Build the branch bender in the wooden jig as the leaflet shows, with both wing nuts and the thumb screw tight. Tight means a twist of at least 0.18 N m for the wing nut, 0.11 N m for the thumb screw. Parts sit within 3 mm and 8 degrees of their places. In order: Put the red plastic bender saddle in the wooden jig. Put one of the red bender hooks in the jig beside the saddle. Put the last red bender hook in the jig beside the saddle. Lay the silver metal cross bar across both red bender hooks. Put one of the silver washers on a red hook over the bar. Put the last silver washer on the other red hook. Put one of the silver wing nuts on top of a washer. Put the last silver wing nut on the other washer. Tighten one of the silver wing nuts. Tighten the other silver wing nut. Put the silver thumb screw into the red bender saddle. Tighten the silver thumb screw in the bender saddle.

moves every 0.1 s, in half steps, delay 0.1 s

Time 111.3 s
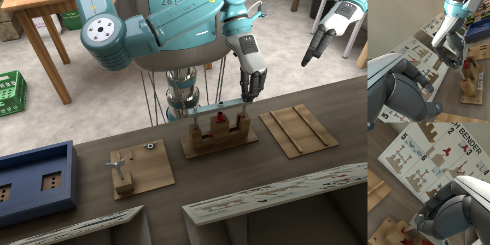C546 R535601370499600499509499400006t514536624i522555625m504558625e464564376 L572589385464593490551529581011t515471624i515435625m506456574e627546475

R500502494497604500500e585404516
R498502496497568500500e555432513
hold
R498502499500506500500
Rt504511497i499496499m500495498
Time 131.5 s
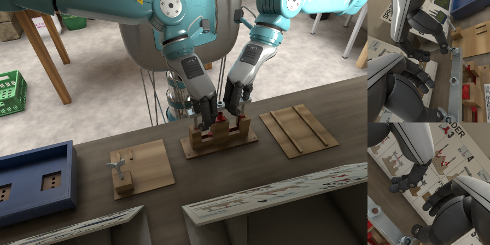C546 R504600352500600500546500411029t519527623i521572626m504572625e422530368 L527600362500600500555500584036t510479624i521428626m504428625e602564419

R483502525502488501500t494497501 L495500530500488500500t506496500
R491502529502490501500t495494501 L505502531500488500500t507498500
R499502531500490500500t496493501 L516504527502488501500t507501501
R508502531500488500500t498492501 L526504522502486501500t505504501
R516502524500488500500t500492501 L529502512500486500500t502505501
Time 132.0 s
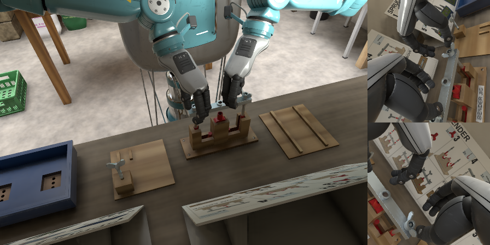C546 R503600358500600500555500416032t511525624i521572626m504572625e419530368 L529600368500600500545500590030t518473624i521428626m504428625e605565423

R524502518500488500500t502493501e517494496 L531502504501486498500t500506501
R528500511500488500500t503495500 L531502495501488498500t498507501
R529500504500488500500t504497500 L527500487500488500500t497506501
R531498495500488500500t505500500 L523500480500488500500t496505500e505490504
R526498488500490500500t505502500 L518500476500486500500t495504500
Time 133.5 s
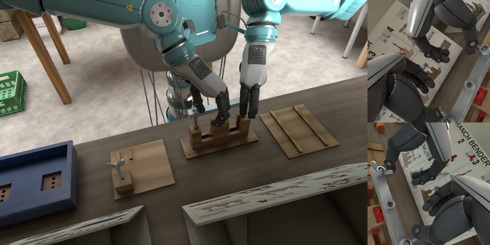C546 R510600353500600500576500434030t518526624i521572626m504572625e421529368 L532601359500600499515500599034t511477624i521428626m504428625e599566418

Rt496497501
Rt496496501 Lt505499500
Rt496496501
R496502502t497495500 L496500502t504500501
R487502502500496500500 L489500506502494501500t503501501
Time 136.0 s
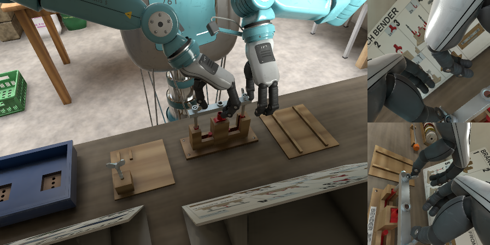C546 R513601356499600500595501470031t519525624i521572626m504572625e423526368 L536601360500600500469500595036t512479624i521428626m504428625e593568414

R473502492498490499500t495500500 L474502512500488500500t505497500
R470502501501488498500t495498500 L479502521500486500500t505499500
R472502507502488501500t495496501 L486502528500486500500
R477502517502488501500t496494501 L496502531500488500500t503503501e500494494
R482502524500488500500t498493501 L506502532500488500500t502505501e512480495
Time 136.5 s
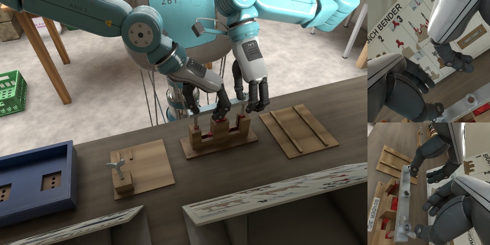C546 R507601357500600500598500480030t513527624i521572626m504572625e416526370 L532601365500600500458500591030t517473624i521428626m504428625e589569412

R488502526500488500500t499493501 L517502526500486500500t500506501e518476497
R496500529500488500500t501494501 L521502521501488498500t498506500e520476502
R503500524500492500500t502495501 L521500516501490498500t497504500e516480503
R502502515502490501500t503503500i500496499m500497500 L515500508500488500500t496497500i500504500m500503500e507482498
R495504506502472501500t504507500i500494500m500496501 L500502506500470500500i500506500m500505500e484472478
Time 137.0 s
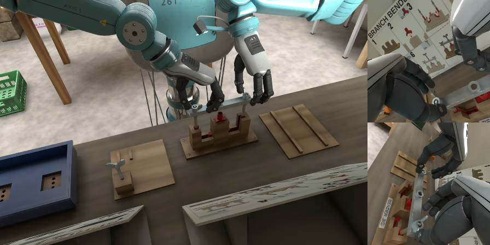C546 R505601362500600500599500489036t511521625i521572626m504572625e415527370 L536601369500600500450500586036t519479624i521428626m504428625e593564411

R489506498500452500500m500496501e486556498 L486506504500452500500t497495500e460442454
R487506494500450500500t503506500i500496500m500495500e484574497 L480506501500450500500t498501500i500506500m500505500e454428452
R488504495500468500500t502499500i500494500m500494500 L490502499500470500500i500506500m500505500e473454473
Ri500494500m500494500 Li500506500m500505500e491482492
Ri500495500m500499500 L502498501500498500500i500500499m500505500
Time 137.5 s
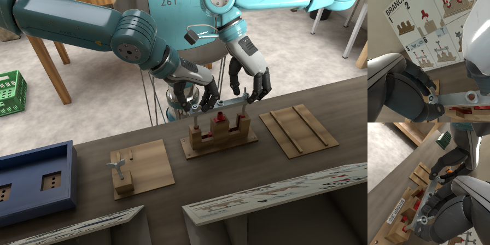C546 R503602362500600500598500521022t515527625i521563626m504566626e412537369 L534602370500600500425500566026t515477625i521436626m504436625e586552404

Rt500499500i500494500 Li500499499m500505500
Ri500494500 Lm500505500
Ri500494500 Lm500505500
Rt500507498i500496498m501496498 Li500499500m500505500
Rt501520495i499488495m501492497 Lm500505500
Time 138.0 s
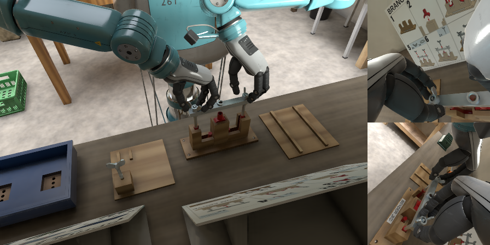C546 R503602362500600500598500521019t515526624i521556626m504565626e412537369 L534602370500600500425500566023t515477625i521436625m504443626e585552403

Rt503532488i499481490m501488495 Lt500496499i500501500m500501499
Rt504534484i499476487m500486494 Lt501485497i500507498m500503498
Rm500486494 L499500502t502473492i499516495m501507496
Rt505528486i497480489m500486494 Lt504464485i499522491m501512494
Ri499482491 Lt503471486i499520491m501511494
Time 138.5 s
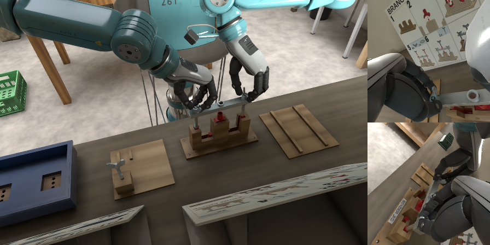C546 R503602363499600500598501521001t514539621i520549622m503560624e412537370 L534602370500600500425500566006t516464622i521441624m504446624e585552403

R502498494498508499500 L498500499500510500500t502479491i499516494m500511495
R502500494498534499500t505527486 L498500499500538500500t501483494i499514495e528476511
R502500494500558500500 L500502500502564501500t501483493i499516494
R504500495500568500500e492488503 L500502500502576501500t501483493i500515494m501509496
R504500495500570500500e490522502 L500502500500578500500t501479492i499519493m501509497e564478540
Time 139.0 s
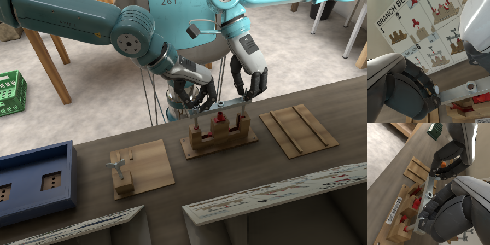C546 R503602363499600500599501487001t514538622i520549623m503559624e411533370 L534602370500600500456500590002t517463622i521441624m504451623e594548408

R501500496498576499500 L500502500500584500500t501475489i499522491m501508497
R502500494498588499500 L500504500502594501500t502471486i498524489m501510495
R502500494498594499500 L502506501502602501500t502470485i500526488e565480562
R501500493498594499500 L502510504503602500500t502474486i503522490
R498500493498590499500t508528486i499484491m502486494 L500510506503598500500m501507496
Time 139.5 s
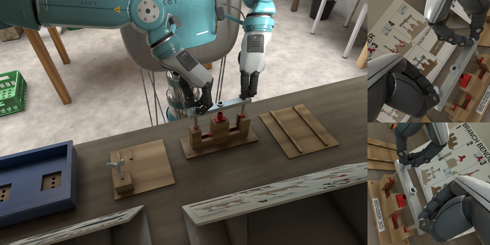C546 R504602363500600501568501427001t512538622i520548623m503560624e417540368 L534601370501600500530500595000t517458621i520444624m504455623e610541421

R498500493497582500500 L502510507503588500500
R497500495499574502500e567508490 L502510507502580501500
R497500495499570502500t509529485i499488493m500485492 L502510507503576500500t503471485i498524489m503511495
R495500496500568503500 L503510505503574500500
R494500498500556503500e551502500 L502508507503562500500
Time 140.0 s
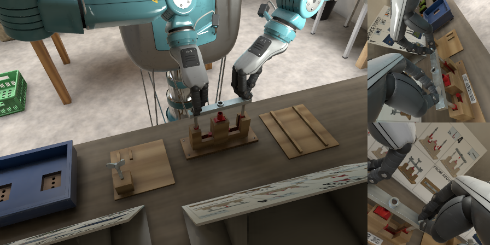C546 R505602362501600500500500400000t511538622i520545621m506561625e434544366 L534601370500600499591500542000t517458622i521445625m503454624e611539423

R494500498500542503500t512529485i499490495e538484499 L502510507503544500500
R493500496500524503500 L502510507503524500500t503469482i498523488m502512493
L502510507504510498500
Rt514530485i499491495m498483492
hold
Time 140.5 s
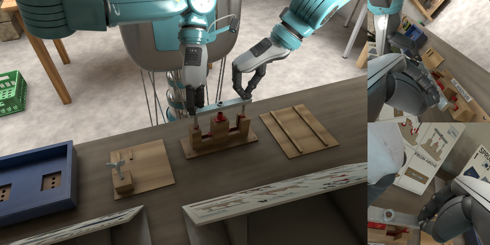C546 R505602362500600500482500402000t510538622i521544622m506562625e440542366 L534600370499600499598501521000t517458622i520448624m504455625e610541421

hold
R499500502500500500500t517531483i501492495m500484492 L500500500500500500500
hold
hold
R497500500t519531483i501492496
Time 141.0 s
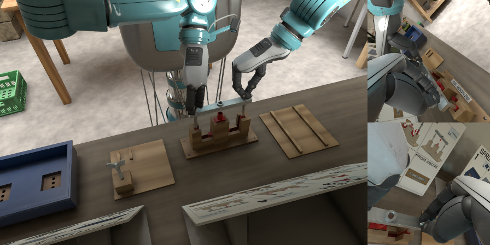C546 R505602362501600499483499401000t508538622i518545621m503561625e440543366 L534600370499600499598501521000t517458622i520448624m505455624e610542421

hold
R499500502500500500500 L500500500500500500500
hold
Rt520532483
hold
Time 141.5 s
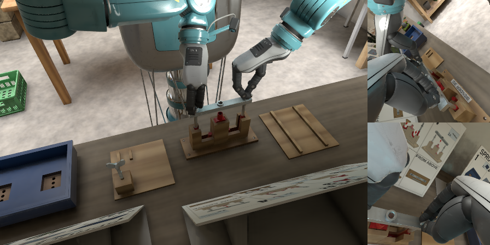C546 R505602362502600499484499401000t508538622i518545622m503561625e440543366 L534600370499600499598501521000t517458622i520448624m505455624e610542421

R500500500500500500500
Rt521532482i501493496 Li499522488
Lt503469481i499521488
Lt503469482i499522488
R497500500502500501500t514524489i502494497m501489494 L499500502501492498500t503470482i499521488m501511493
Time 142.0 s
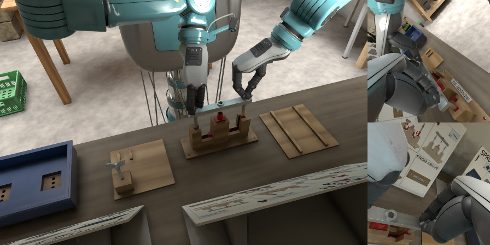C546 R506602362502600498485499401001t508537622i518545621m503561625e440543366 L534600370499600499598501521000t517459622i521448624m505455624e610542421

R493500499503484505500t505507498i501498499m501497498 L500506503503464497500t501481490i499512494m500502497
R489500498502464504500t500499500i500501500m500501500 L502512507503436497500t499501498i500496499m500490501
R489500498500452503500t499498500i499501500 L502512507501424498500t498514501i501486501m499481501e515492519
R490500496500448503500i499502500m499502500 L500512506501424498500t499517502i501485501e511512512
R490500496502456501500t499498499i499503500m500503500 L497508503500436500500t499519503i501485502m500485501
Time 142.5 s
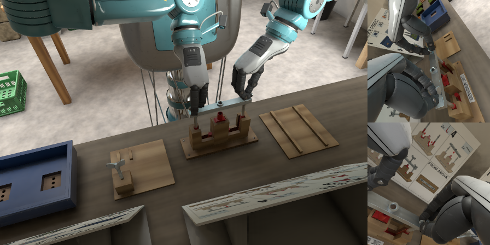C546 R505601362500600500517500401005t509534622i519547622m503562625e431540366 L534601371500600501575499567013t515468623i521439624m504440625e612539424

R489498498500466500500t500494500i498511501m500507500 L497500497499450502500t500507502i501489502m501487501
R491488498500480500500t503493502i499518503m501505501 L497486497499470502500t500501501i500498501m501495501
R493478496t505494502i501521503m501502500 L497478500t500497500i500503500m500500501
R494466495i502517503m501499500e493474502 L498468499t500497500m500503500
R500466500t503500501i503504501e499472502 L500466500
